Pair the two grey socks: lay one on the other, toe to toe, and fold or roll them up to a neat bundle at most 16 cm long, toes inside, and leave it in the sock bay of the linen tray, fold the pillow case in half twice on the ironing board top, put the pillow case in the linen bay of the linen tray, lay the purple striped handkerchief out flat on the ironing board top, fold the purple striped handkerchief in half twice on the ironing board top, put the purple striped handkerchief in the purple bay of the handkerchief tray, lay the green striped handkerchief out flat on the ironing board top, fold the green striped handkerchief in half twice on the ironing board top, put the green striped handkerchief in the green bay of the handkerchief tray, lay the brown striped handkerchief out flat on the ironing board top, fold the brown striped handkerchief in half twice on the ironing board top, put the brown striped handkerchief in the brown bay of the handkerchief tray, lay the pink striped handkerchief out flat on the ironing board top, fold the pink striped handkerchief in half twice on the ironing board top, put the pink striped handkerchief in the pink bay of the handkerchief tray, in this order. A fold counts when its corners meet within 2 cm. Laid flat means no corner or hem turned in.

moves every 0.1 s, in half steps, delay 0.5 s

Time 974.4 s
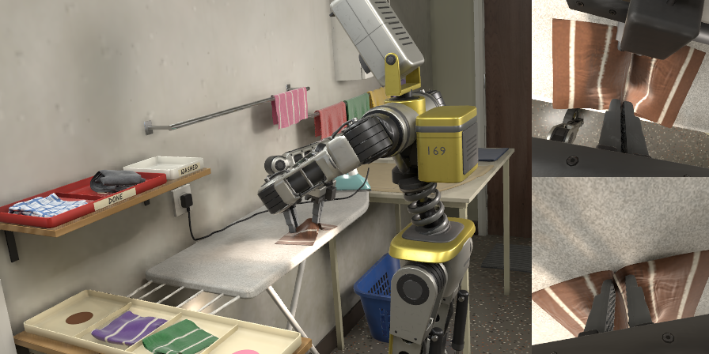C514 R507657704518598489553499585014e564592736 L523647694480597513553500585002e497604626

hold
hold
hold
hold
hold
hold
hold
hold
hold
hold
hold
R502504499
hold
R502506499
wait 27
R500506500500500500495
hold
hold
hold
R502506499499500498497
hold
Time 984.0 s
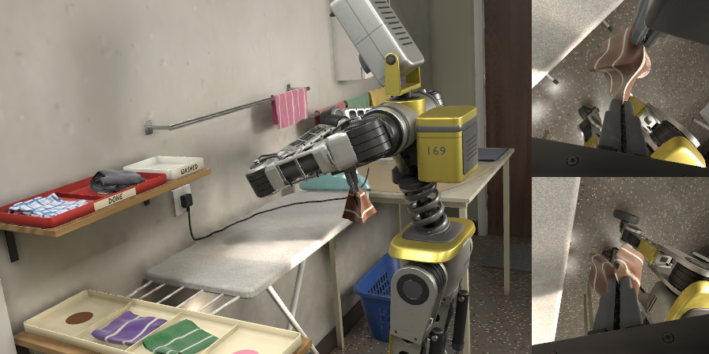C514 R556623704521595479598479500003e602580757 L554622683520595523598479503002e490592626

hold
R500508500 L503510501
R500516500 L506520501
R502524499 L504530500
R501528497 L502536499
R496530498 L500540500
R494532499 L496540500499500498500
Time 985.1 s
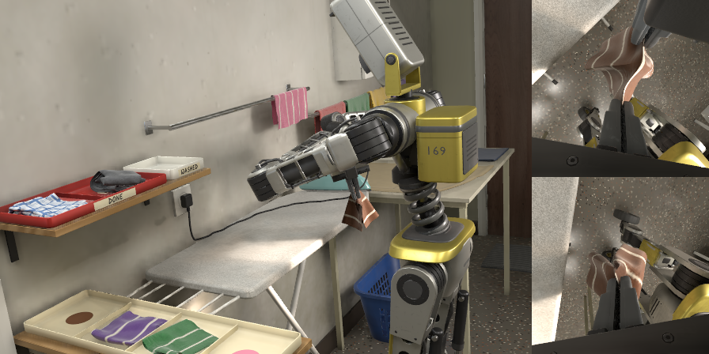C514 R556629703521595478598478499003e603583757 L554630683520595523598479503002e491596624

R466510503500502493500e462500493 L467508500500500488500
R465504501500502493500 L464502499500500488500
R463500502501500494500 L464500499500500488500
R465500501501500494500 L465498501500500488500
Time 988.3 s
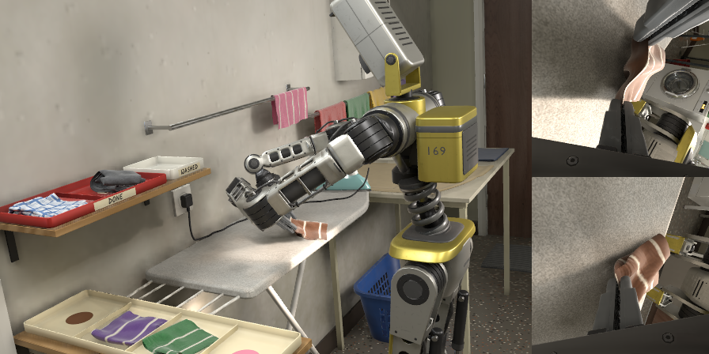C514 R507648705550584477586449499003e550587721 L506648684568570522571430504002e488605603

L500500500
L501500502499500498497
R500500500500500500510 L501500502500500500510
hold
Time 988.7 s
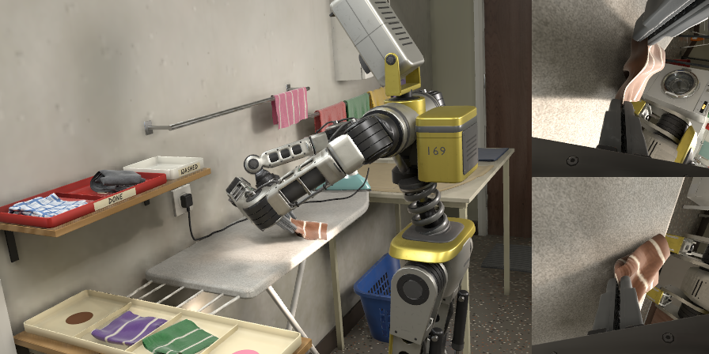C514 R507648705550583477586448500003e550587721 L506648684568570522571430505005e488605603

L500500500500500500500
hold
R500500500500500500504 L500500500500500500503
hold
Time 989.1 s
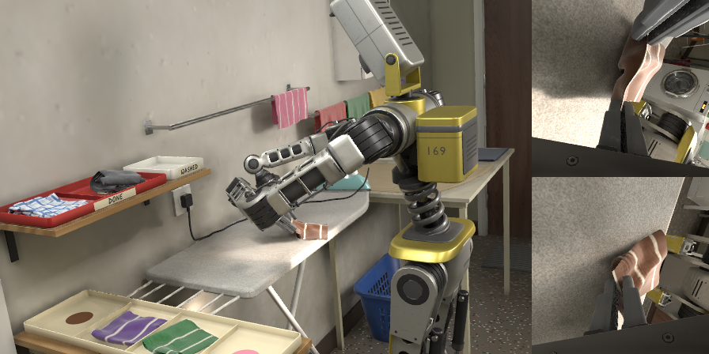C514 R507648705550583477586448500013e550587721 L506649684568570521571430505003e488605603

hold
hold
R500498500 L499498498
R497488502 L494490499502502503500e493488497
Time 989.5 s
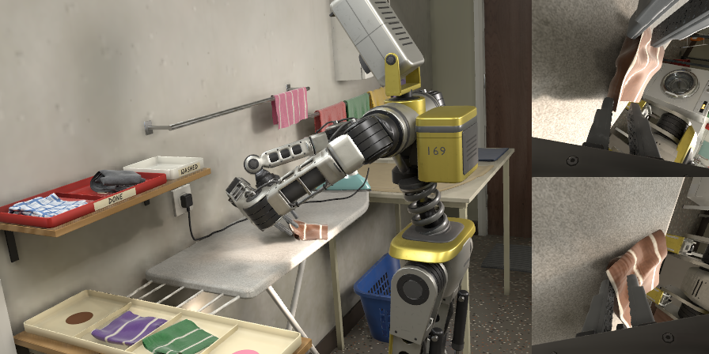C514 R507648705550583477586448499022e550587721 L506649684568570521571430505022e488605603

R492476503500500500503 L488478500504504507503
R492464505501500502500 L486468497509508511500
R493456507502502503500 L487462494514510517500
R501458509506506506500 L490464492514512522500
R509462513507510507503e525476546 L496466491515512524503
R516466521507510510500 L501468490518512524500
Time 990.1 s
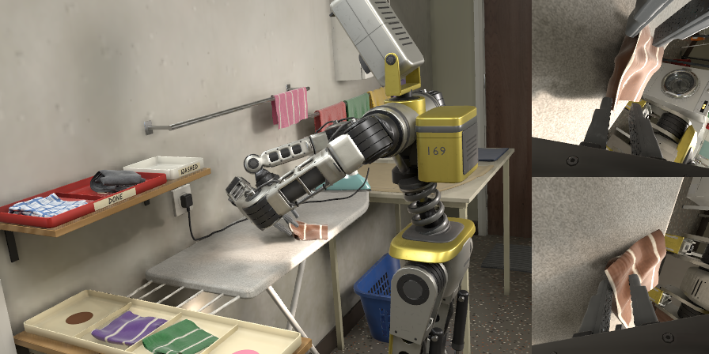C514 R506646706550583477586448499022e549586721 L505647684567571522572431503022e487603603

R520470527507510510500 L502470492518514524500
R522476531507510507500 L506474494515514524500
R526482536507510507500 L508480495513512520500
R529488538505508508500 L511488491514510517500
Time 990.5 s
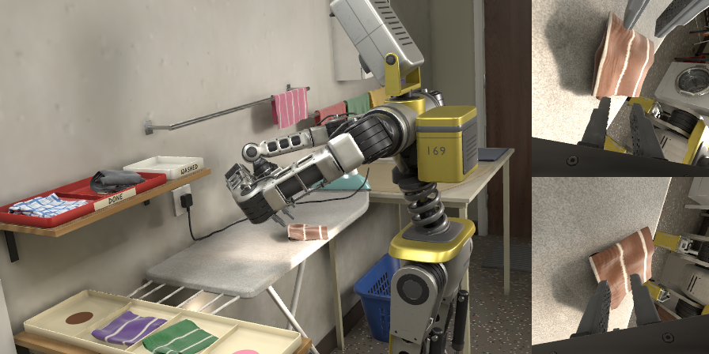C514 R506638707547586478587452495028e552581728 L503639683558578524581442491028e484599598

R532492539505508508505 L514492489514510517505
R525496531505506504500 L513496491509508513500
R516498521502504503500 L508500495505504508497
R507500510501502502497 L503500498
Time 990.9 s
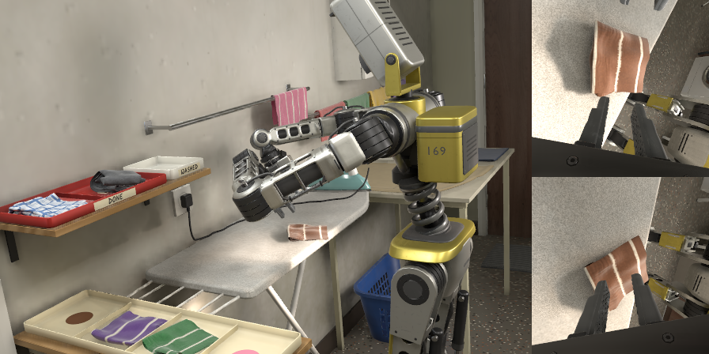C514 R510631714539590480590458486028e561578738 L504633681546584529588460476028e482596593

L502500499501502502500
hold
hold
hold
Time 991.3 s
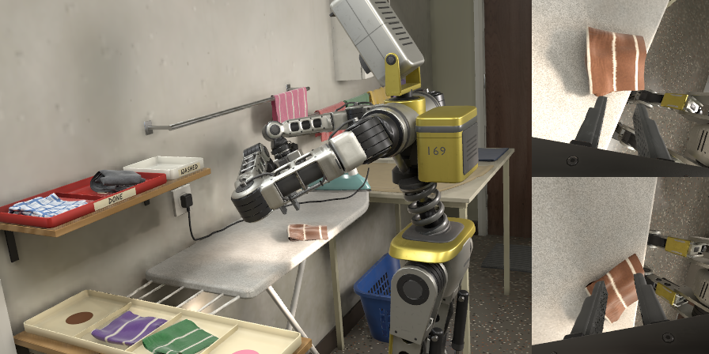C514 R516630721533593482591464479033e569577745 L506631679538586534591473467031e482596589

hold
L503500498505502504504
L505500497509506511500
L509502496512510518500
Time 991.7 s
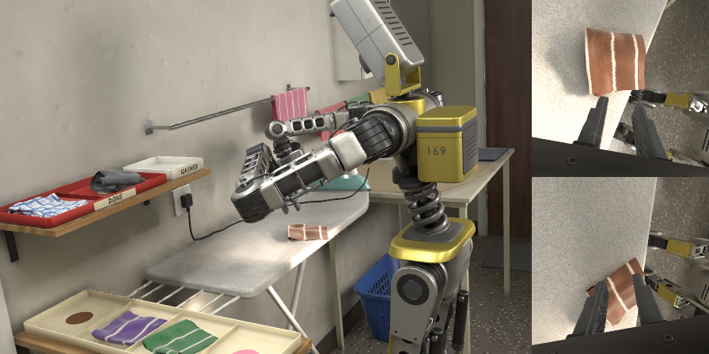C514 R517630722532593482591464479030e570577745 L506631679537586534591475466030e482596589

L511502495515512524500e498494482
L513502494517512522500
L513504494517512522500
L514508496515514524500
L513508494516514525500
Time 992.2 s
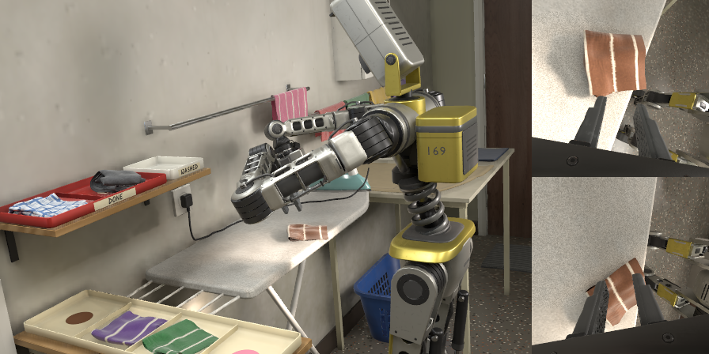C514 R517630722532593482591464479030e570577745 L508632678532587538591484461034e482596587

L513508494518512524500
L513508494517512522504
L513508494515512524500
L510508493516512525500
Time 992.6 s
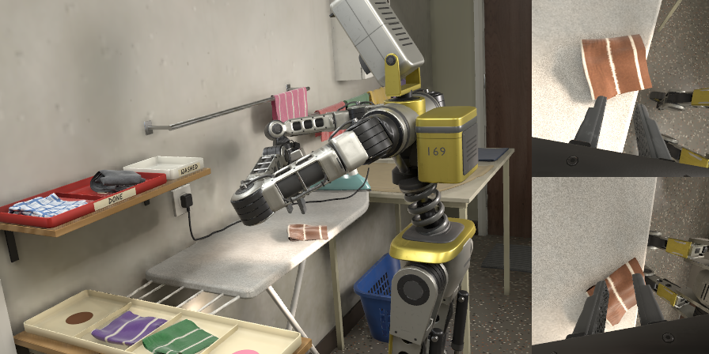C514 R517630722532593482591464479030e570578745 L510633677520586546587506451034e483596582

L510508493518514524500
L513508494517514522500
L513506494515512524500
L513506494515512524500
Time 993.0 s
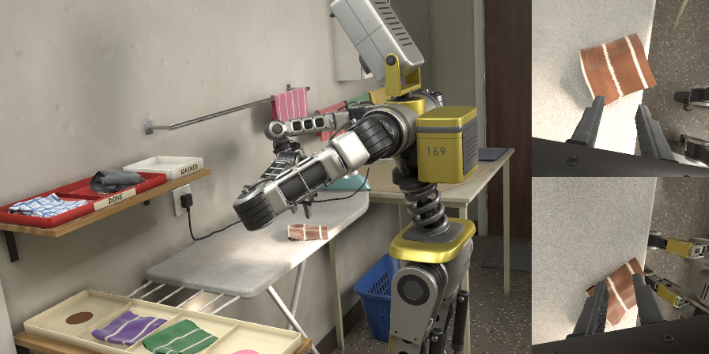C514 R517630722532593482591464479030e570578745 L513634676509582556579528446038e484598578

L515508493517512522500
L515508493517514522505
L515508493516514525500
L516508495518512524500
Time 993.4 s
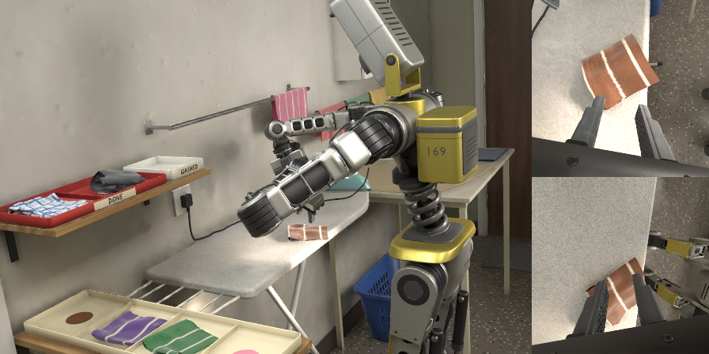C514 R517630722532593482591464479030e570578745 L516636674500575566566549443038e487600572

L516510495517512522500
L513512494515512524500
L511512495516512525500
L512514497518512524500
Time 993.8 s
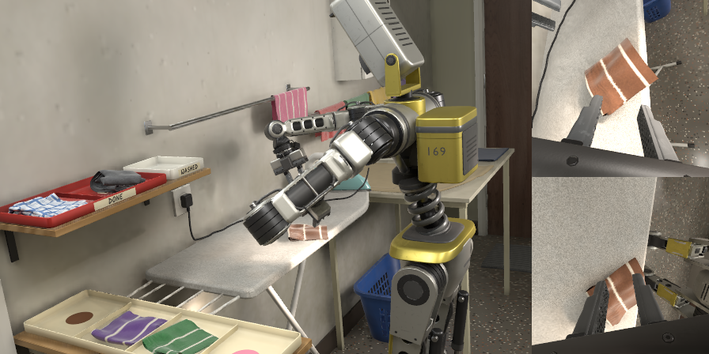C514 R517630722532593482591464479030e570578745 L519638673495566575549567445043e491604567

L511516498518514524500
L511518498517514522504
L510520501517512522500
L511522502516512525497
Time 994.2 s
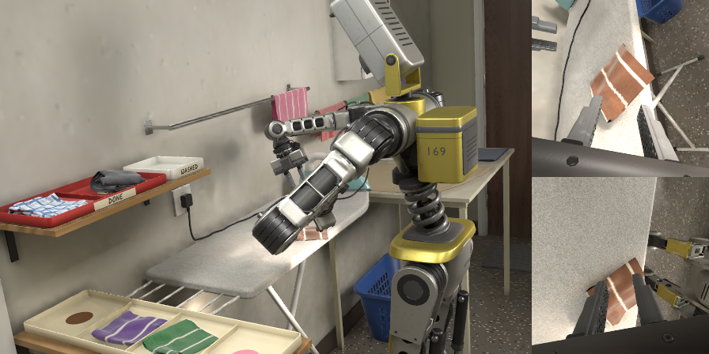C514 R517630722532593482591464479030e570578745 L522640672491554583531581450043e496607561

L512528507515512524500
L513538513516512521500
L516544521515510519500
L518544524511508517500
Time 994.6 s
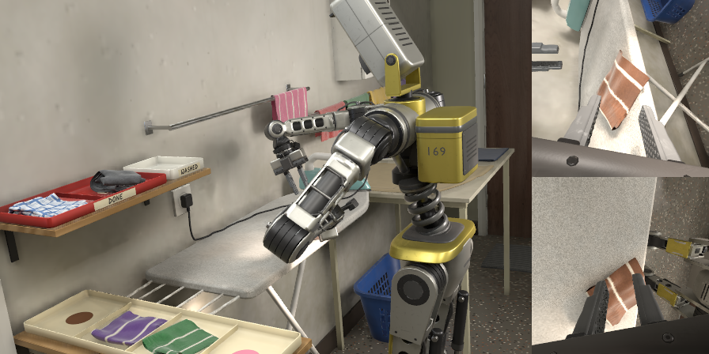C514 R517630722532593482591464479030e570578745 L525644672491541591510591460047e502611556

L517536520508506512500e538534514
L513526513505504508500
L507514507
hold
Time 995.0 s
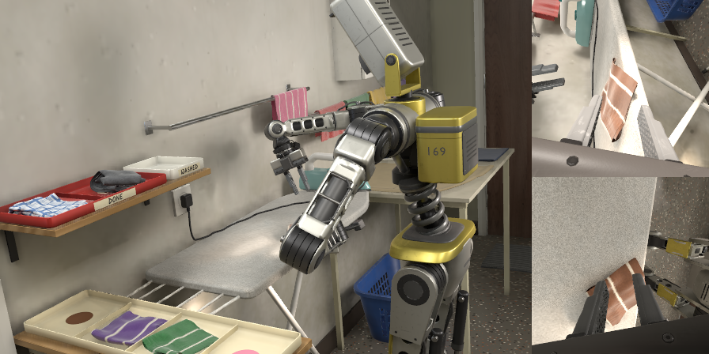C514 R517630722532593482591464479030e570578745 L528652674494529596492595471043e510618555

L498500501500500500500
hold
hold
L502504499
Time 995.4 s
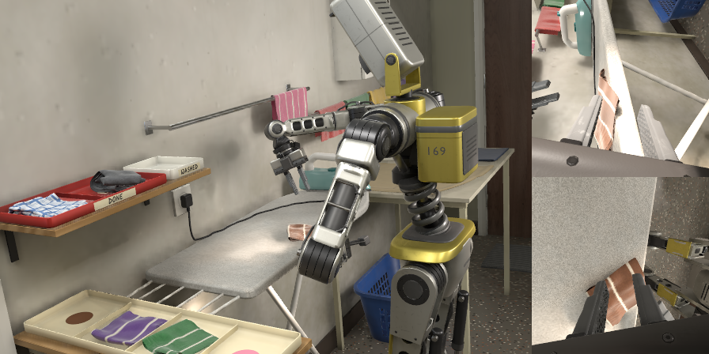C514 R517630722532593482591464479030e570577745 L531658678495524597484596475043e517624557

L505510497
L507514496
L508520497
L504518500501500502500
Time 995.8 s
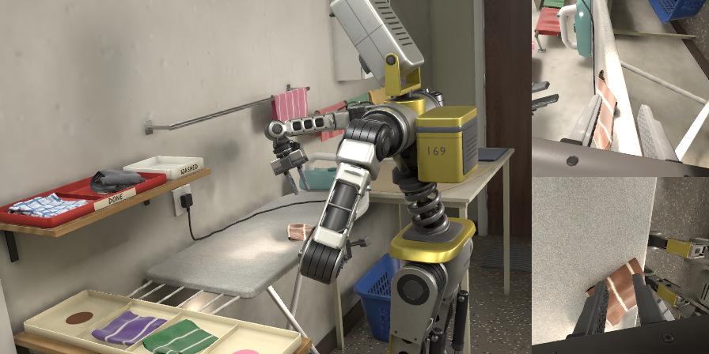C514 R517630722532593482591464479030e570577745 L531658678495524597484596475043e517624557

L504512500
hold
hold
hold
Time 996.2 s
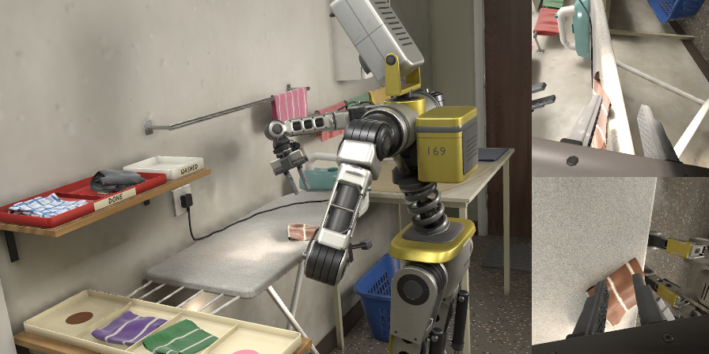C514 R517630722532593482591464479030e570577745 L532661677495524597484596475043e521626557

L500508500
L502516499
L502524499
L501530497500502500500
L502526496
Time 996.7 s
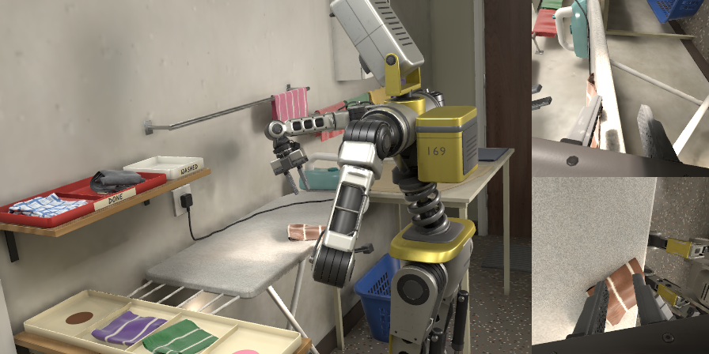C514 R517630722532593482591464479030e570577745 L532663677495524597483596476043e523627556

L501516497
L499508498
hold
hold
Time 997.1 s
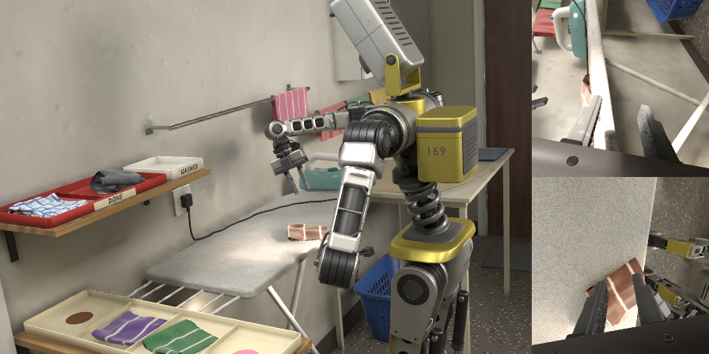C514 R517630722532593482591464479030e570577745 L533667677495524597483596476043e527629557

L498494501
L497488502499498498500
L497484502e513500494
L497484502
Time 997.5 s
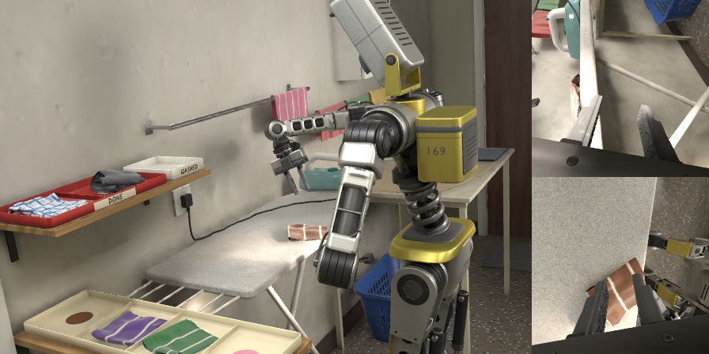C514 R517630722532593482591464479030e570577745 L533670676496524597483596476043e526629557

hold
L500498500
hold
hold
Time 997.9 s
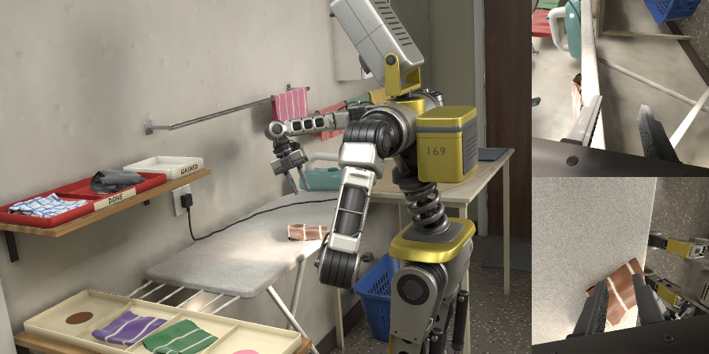C514 R517630722532593482591464479030e570577745 L532668677496524597484596475043e528629556

R510500501500498507505 L500500500
R520500501502496518503
R531502504503496527500e567496538
R538504504503496531500
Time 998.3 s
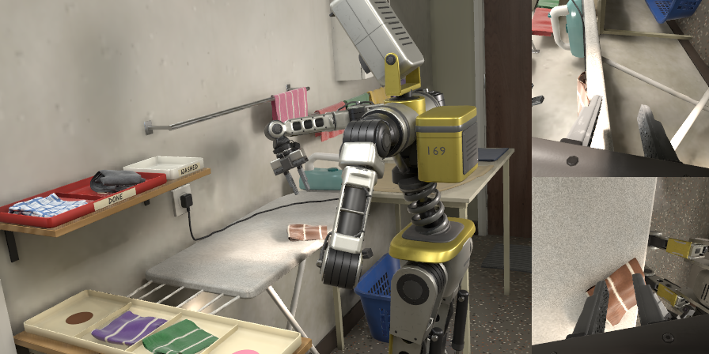C514 R517630722532593482591464479030e570577745 L532667677496524597484596475043e528629556

R542506502505494533500
R542506499503494534504
R542506499503494534500
R539506498503494534500
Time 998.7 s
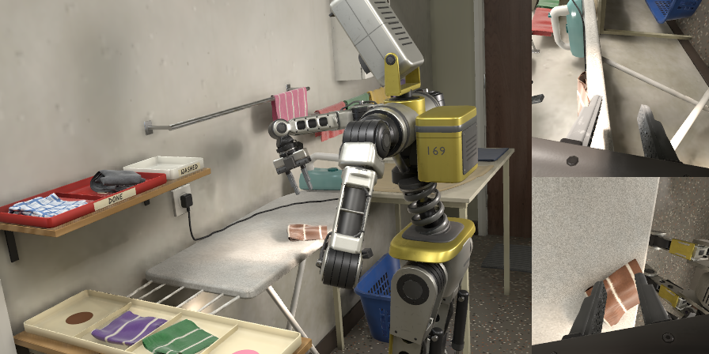C514 R519630722524596483594473480033e578577751 L532667677496524597484596475043e528629556

R536508496503494534500
R533506493505496533504
R531504489505496533500
R527506487503494534500
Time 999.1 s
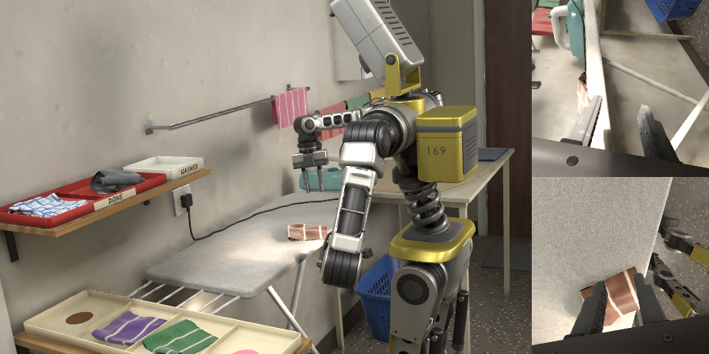C514 R529631722499599487599499484037e599578757 L532667677496524597484596475043e528629556

R529510486503494534500
R532514487503494534504
R533518485503494534500
R532520487506494534500
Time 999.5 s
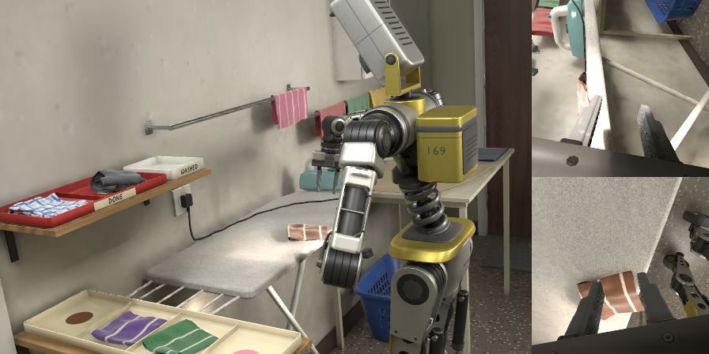C514 R537633721474596490596525488041e618578758 L532667677496524597484596475043e528629556

R527522487506496534500
R524522489503496534504
R521522491502494529500
R516522492502496522500
